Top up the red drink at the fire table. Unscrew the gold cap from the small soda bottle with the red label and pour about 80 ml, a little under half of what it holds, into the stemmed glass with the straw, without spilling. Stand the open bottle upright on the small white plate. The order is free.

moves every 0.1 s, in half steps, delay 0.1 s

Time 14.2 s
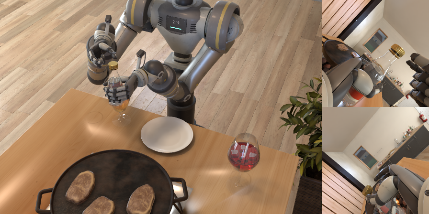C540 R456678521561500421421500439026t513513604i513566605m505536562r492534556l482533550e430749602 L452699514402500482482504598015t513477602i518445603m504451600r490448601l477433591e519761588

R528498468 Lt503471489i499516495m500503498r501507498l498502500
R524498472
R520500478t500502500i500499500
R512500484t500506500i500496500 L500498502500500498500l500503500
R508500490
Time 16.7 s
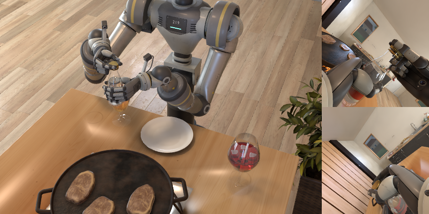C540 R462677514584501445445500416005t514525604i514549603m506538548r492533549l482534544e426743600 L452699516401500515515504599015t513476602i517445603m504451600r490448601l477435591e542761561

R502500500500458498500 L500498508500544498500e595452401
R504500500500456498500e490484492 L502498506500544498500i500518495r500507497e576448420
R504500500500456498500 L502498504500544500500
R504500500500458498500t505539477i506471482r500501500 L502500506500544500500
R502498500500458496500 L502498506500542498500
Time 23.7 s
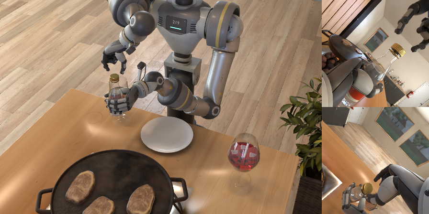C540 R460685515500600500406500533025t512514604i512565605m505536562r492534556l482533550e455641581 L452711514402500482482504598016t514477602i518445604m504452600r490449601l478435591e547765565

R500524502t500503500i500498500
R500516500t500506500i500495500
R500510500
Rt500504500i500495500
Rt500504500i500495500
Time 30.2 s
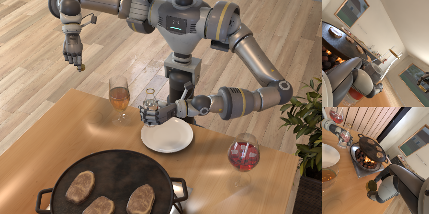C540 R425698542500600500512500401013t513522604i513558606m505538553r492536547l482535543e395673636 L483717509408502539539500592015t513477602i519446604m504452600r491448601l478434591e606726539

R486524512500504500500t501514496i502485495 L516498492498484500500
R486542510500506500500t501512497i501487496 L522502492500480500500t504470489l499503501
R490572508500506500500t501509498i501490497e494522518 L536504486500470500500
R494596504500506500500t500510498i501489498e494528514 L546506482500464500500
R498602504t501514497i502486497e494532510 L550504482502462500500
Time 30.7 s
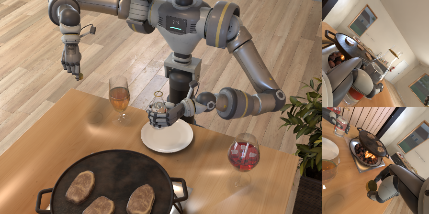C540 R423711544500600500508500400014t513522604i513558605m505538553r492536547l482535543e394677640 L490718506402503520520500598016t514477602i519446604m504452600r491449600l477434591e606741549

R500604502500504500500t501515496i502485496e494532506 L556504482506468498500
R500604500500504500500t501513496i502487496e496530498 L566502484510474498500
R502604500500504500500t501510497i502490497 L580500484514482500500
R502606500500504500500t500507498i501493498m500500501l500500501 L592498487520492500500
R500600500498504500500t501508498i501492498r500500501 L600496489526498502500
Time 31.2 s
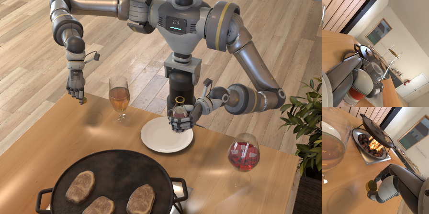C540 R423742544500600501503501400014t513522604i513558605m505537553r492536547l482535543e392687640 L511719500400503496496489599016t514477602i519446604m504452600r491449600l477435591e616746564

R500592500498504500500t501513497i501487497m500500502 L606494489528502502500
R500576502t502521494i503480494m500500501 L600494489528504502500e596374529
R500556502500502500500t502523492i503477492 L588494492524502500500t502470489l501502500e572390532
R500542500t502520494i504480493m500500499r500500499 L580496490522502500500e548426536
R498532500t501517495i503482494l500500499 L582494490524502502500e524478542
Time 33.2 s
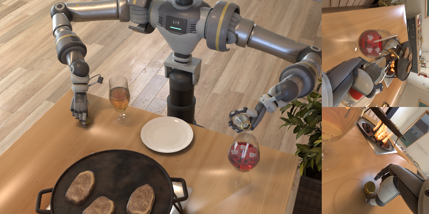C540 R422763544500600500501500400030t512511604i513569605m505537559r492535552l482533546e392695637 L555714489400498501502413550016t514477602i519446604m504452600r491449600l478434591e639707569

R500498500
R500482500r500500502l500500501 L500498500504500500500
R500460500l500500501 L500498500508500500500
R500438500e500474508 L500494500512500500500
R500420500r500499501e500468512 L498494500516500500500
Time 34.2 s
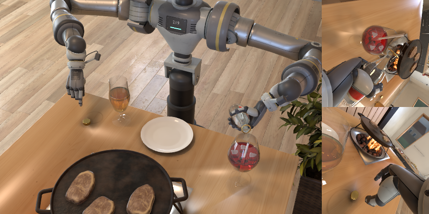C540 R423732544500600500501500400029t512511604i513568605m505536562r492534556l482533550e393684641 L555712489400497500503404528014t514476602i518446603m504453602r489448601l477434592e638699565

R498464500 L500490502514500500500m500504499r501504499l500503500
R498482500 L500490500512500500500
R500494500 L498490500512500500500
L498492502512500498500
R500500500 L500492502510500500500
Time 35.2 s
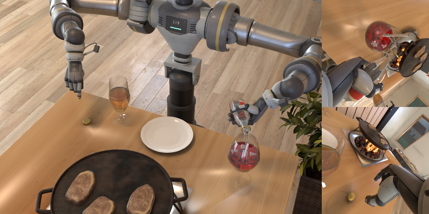C540 R422727544500600500501500400029t512511604i513568605m505536562r492534556l482533550e393683641 L554709489400497499503401513014t514476602i518446603m504453602r490448601l477434591e637694563

hold
hold
hold
hold
hold
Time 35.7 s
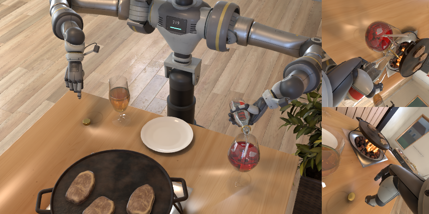C540 R422727544500600500501500400029t512511604i513568605m505536562r492534556l482533550e393683641 L554709489400497499503401513014t514476602i518446603m504453602r490448601l477434591e637695563

L500496500
L500494500
L500492500
L500492502
hold
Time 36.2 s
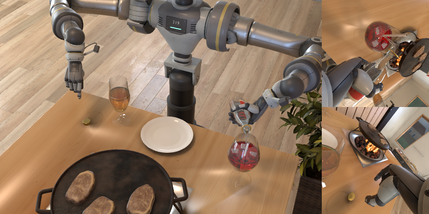C540 R422727544500600500501500400029t512511604i513568605m505536562r492534556l482533550e393683641 L554707489400497499503401513014t514476602i518446603m504453602r490448601l477434591e637694563

hold
L500498500
hold
L500500500498500500500
L500504500494500498500
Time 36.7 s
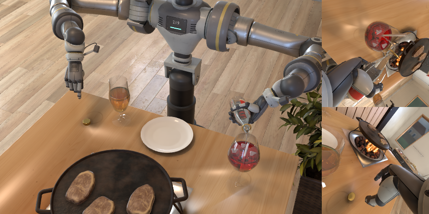C540 R422727544500600500501500400029t512511604i513568605m505536562r492534556l482533550e393683641 L555707489400497499503401514014t514476602i518446603m504453602r490448601l477434591e637695563

L500508500488500498500
L500512500480500498500
L500516500472500498500
L500518500468500498500
L500518502466500498500e508534524
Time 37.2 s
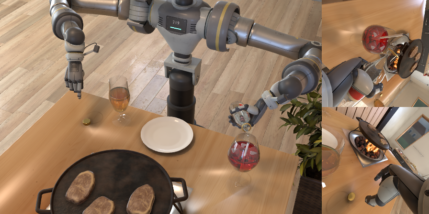C540 R422727544500600500501500400029t512511604i513568605m505536562r492534556l482533550e393683641 L555711489400498500502406534014t514476602i518446603m504453602r490448601l477434591e638702566

L500516506464500498500
L498512510462500498500
L498508514462500498500
L500508518462500498500
L500508518464500498500
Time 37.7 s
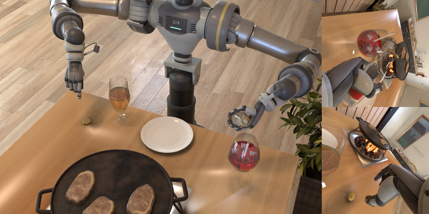C540 R422727544500600500501500400029t512511604i513568605m505536562r492534556l482533550e393683641 L554714492400499501501421561014t514476602i518446603m504453602r490448601l477434591e639711572

L498508516464500498500
L498508516464500498500
L494508516464500498500e496536530
L486510518464500498500e496532528
L468514524466502498500e494526518
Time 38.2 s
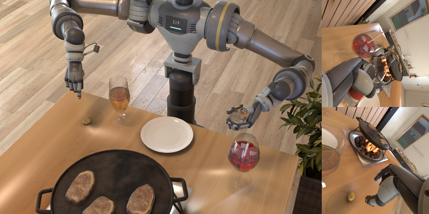C540 R423727544500600500501500400029t512511604i513568605m505536562r492534556l482533550e393683641 L553717497400500501500449586014t514476602i518446603m504453602r490448601l477434591e638725582

L450516528470502498500
L432520534474502498500
L418522540474502500500
L410524545476504500500e476540484
L408526545476504500500e450584492
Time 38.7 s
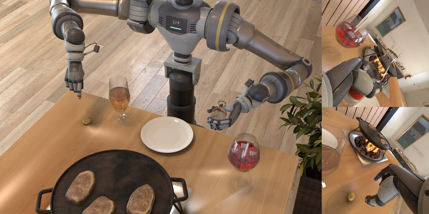C540 R422727544500600500501500400029t512511604i513568605m505536562r492534556l482533550e393683641 L537722505400501503502471596014t514476602i518446603m504453602r490448601l477434591e637727581

L408526545476504500500e428610502
L406524545476504498500
L406524545476504498500
L406524543476504498500
L414528540478504498500
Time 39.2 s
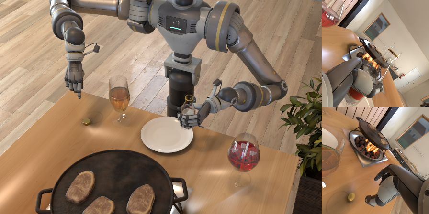C540 R422727544500600500501500400029t512511604i513568605m505536562r492534556l482533550e393683641 L509730518400502506506495600014t514476602i518446603m504453602r490448601l477434591e613757583

L428532534482504500500
L446538526486502500500
L464542518490502500500
L482542510
L494540504
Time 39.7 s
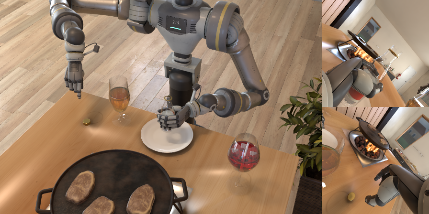C540 R422727544500600500501500400029t512511604i513568605m505536562r492534556l482533550e393683641 L496740525400503508508507599014t514476602i518446603m504453602r490448601l477434591e602766588

L500530500500500498500
L500520500
hold
hold
hold
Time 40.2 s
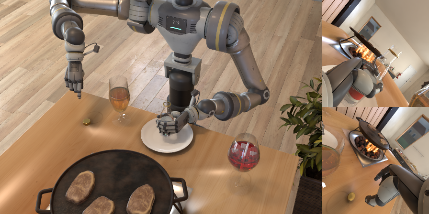C540 R422727544500600500501500400029t512511604i513568605m505536562r492534556l482533550e393683641 L496745525400503508509507599014t514476602i518446603m504453602r490448601l477434591e603765589

hold
L502488500
L502476500502500500500
L508462496506500498500
L520452490510498498500
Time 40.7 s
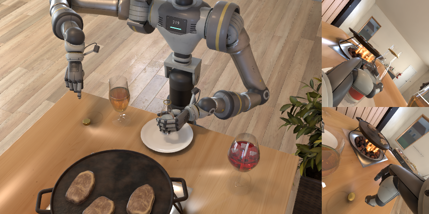C540 R422727544500600500501500400029t512511604i513568605m505536562r492534556l482533550e393683641 L496742525400503508509506599014t514476602i518446603m504453602r490448601l477434591e603765588

L540448482514498500500
L558450474518498500500e548464472
L578458466522496500500e572444472
L590468459524496500500e586428478
L596472455524496500500
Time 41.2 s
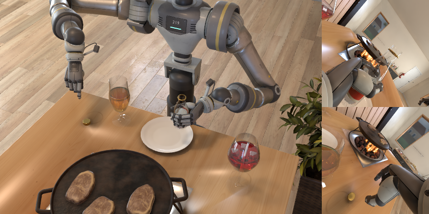C540 R422727544500600500501500400029t512511604i513568605m505536562r492534556l482533550e393683641 L513729517400502506506487599014t514476602i518446603m504453602r490448601l477434591e617754582

L598472453524496500500
L598472455526496500500
L596472455526496500500
L594470455526496498500e548416508
L590472455526496500500e522462514
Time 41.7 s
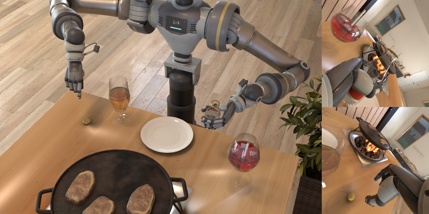C540 R423727544500600500501500400029t512511604i513568605m505536562r492534556l482533550e393683641 L537723505400501503502466594014t514476602i518446603m504453602r490448601l477434591e635730580

L578474462528496500500e510484508
L564478466530498500500e506484496
L542482474532498500500e506474486
L522484480534498502500e506466478
L508488484538500502500
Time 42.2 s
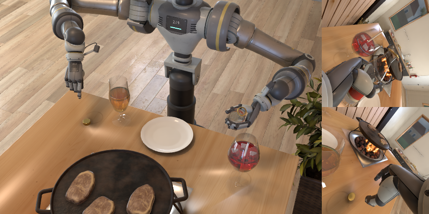C540 R423727544500600500501500400029t512511604i513568605m505536562r492534556l482533550e393683641 L554716496400500501500439579014t514476602i518446603m504453602r490448601l477434591e639721580

L504490484540500502500
L502490482538500500500
L500490482538500500500
L500490482538500500500
L500488484538500502500
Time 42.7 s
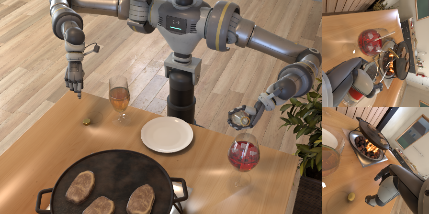C540 R422727544500600500501500400029t512511604i513568605m505536562r492534556l482533550e393683641 L554714491400499501501415552014t514476602i518446603m504453602r490448601l477434591e639708570

L500486488536500502500
L500486494536500500500
L500484498532500500500
L500484502528500500500
L500486502524500500500
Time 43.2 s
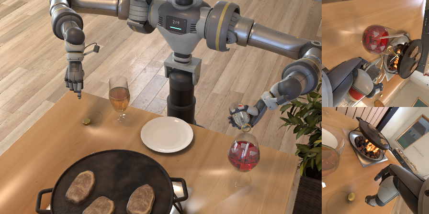C540 R422727544500600500501500400029t512511604i513568605m505536562r492534556l482533550e393683641 L554710489400497500503403523014t514476602i518446603m504453602r490448601l477434591e638698564

L500486502520500500500
L500488500514500500500
L500490500510500500500
L500494500508500500500
L500496500506500500500
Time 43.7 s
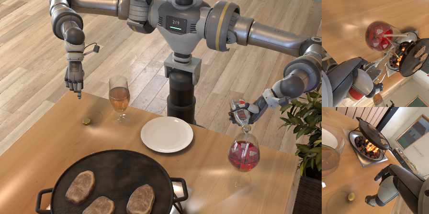C540 R422727544500600500501500400029t512511604i513568605m505536562r492534556l482533550e393683641 L554708489400497499503401511014t514476602i518446603m504453602r490448601l477434591e637694562

hold
hold
hold
hold
hold
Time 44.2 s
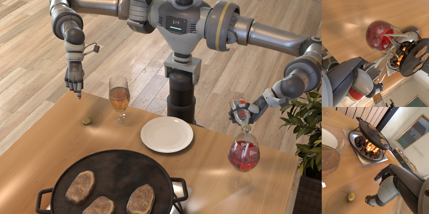C540 R422727544500600500501500400029t512511604i513568605m505536562r492534556l482533550e393683641 L554707489400497499503400509014t514476602i518446603m504453602r490448601l477434591e637693562

hold
hold
hold
hold
hold
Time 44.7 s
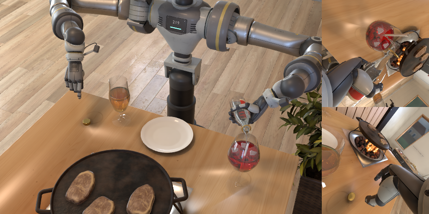C540 R422727544500600500501500400029t512511604i513568605m505536562r492534556l482533550e393683641 L554707489400497499503400509014t514476602i518446603m504453602r490448601l477434591e637693562

hold
hold
hold
L500500502496500500500
L500504502492500500500
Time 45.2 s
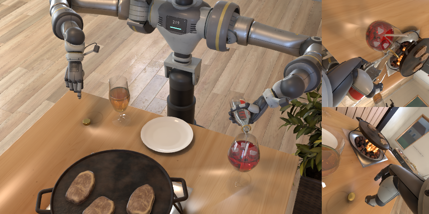C540 R422727544500600500501500400029t512511604i513568605m505536562r492534556l482533550e393683641 L555708489400497499503401510014t514476602i518446603m504453602r490448601l477434591e637693562

L500510500486500498500
L500514498480500498500
L500516500472500498500
L500518502466500498500
L500514504464500498500
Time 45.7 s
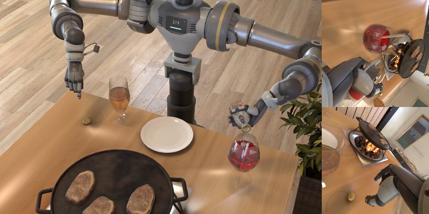C540 R422727544500600500501500400029t512511604i513568605m505536562r492534556l482533550e393683641 L555711489400498500502404528014t514476602i518446603m504453602r490448601l477434591e638698565

L498512506464500498500e506538524
L498510512464500498500e506540528
L500510516464500496500e506546534
L500508518464500498500e502546532
L498508518464500498500
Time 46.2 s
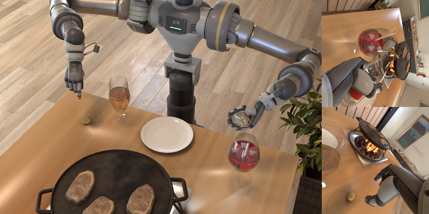C540 R422727544500600500501500400029t512511604i513568605m505536562r492534556l482533550e393683641 L554714492400499501501419559014t514476602i518446603m504453602r490448601l477434591e640710572

L498510516464500498500
L498508516462500498500
L492508518464500498500
L482510520466500498500
L464516524470502498500
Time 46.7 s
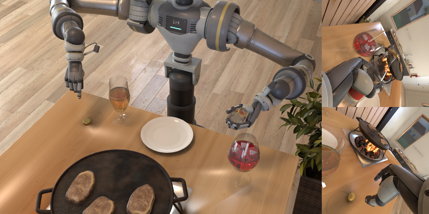C540 R423727544500600500501500400029t512511604i513568605m505536562r492534556l482533550e393683641 L553717497400501501500444583014t514476602i518446603m504453602r490448601l477434591e639722580

L448518528472502498500
L430520534474502500500
L416524540474504500500
L410526545476504500500
L410526545478504500500
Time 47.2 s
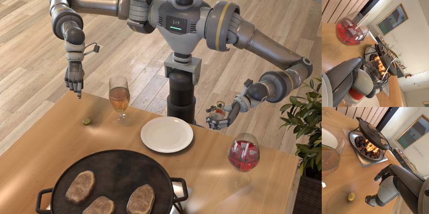C540 R422727544500600500501500400029t512511604i513568605m505536562r492534556l482533550e393683641 L536723506400501503502467594014t514476602i518446603m504453602r490448601l477434591e637726581

L408524543476504500500
L406524543476504498500
L406524545476504498500
L410524543476504498500
L420528538478504498500
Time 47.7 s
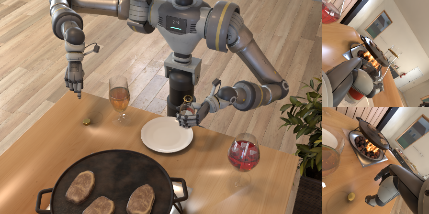C540 R422727544500600500501500400029t512511604i513568605m505536562r492534556l482533550e393683641 L511730518400502507506489599014t514476602i518446603m504453602r490448601l477434591e619752580

L430532532482502500500
L448538526488502500500
L464542518492502500500
L484544508
L496538502498500498500
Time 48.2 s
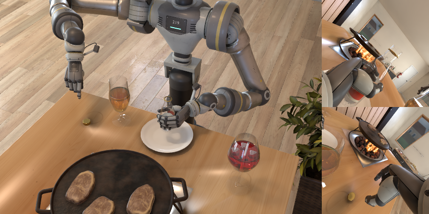C540 R422727544500600500501500400029t512511604i513568605m505536562r492534556l482533550e393683641 L496741525400503508508501600014t514476602i518446603m504453602r490448601l477434591e603765587

L500528500
L500518502
L500508502
hold
hold
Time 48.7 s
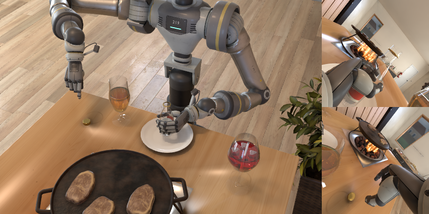C540 R422727544500600500501500400029t512511604i513568605m505536562r492534556l482533550e393683641 L496745525400503508508502600014t514476602i518446603m504453602r490448601l477434591e603765588

hold
L500504498
L500510498498500500500
L500514500
L502514502
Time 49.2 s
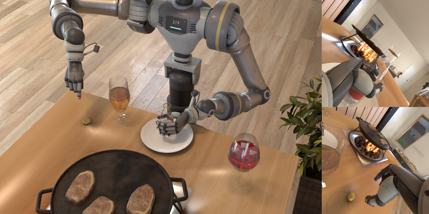C540 R422727544500600500501500400029t512511604i513568605m505536562r492534556l482533550e393683641 L496747525400503508508503600014t514476602i518446603m504453602r490448601l477434591e604765589

L500512500
L500506500
L500502500
Lt502471489i499517495m500503499r500503499
Lt500490498i500506499m500501500r500501500l500501500
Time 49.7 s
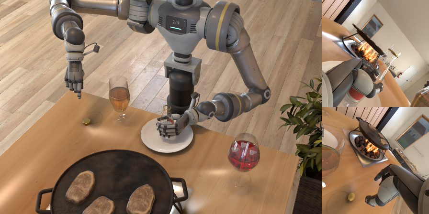C540 R422727544500600500501500400029t512511604i513568605m505536562r492534556l482533550e393683641 L496749525400503508508503600014t515477602i518446603m504453602r490448601l477434591e604765589

Lt500500499i500499500m500499500r500499500l500499500
Lt500500499
Lt500499500m500499500r500499500l500499500
Lt500499500i500501500m500499500r500499500l500499500
Lt500501500i500498500m500497500r500497500l500497500
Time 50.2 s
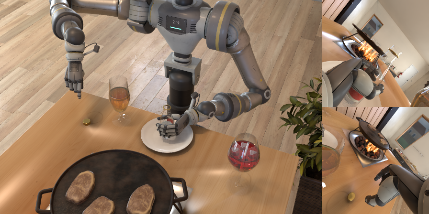C540 R422727544500600500501500400029t512511604i513568605m505536562r492534556l482533550e393683641 L496749525400503508508503600020t515481602i518444603m504451603r490446602l477433591e604765589

Lt499506501i500492501m500490501r500491500l500495500
Lt498512502i500485501m500483502r500486500l500493500
Lt498516502i499482501m500482502r500484501l500494500
Lt499514501i500486500m500482501r500485500l500491498
Lt499512501i500489501m500485501r500487500l500491496
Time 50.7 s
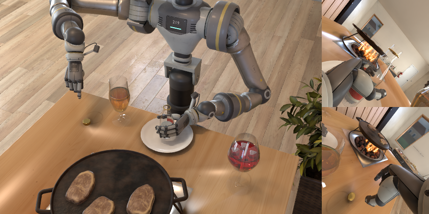C540 R422727544500600500501500400029t512511604i513568605m505536562r492534556l482533550e393683641 L496749525400503508508503600056t513496604i518424605m504431605r490428602l477422591e604765589

Lt500510500i500491500m500486500r500488500l500489494
Li500494500l499491495
Lt500502500i500498500l499494497
Ll499498499
Li500501500l499501500
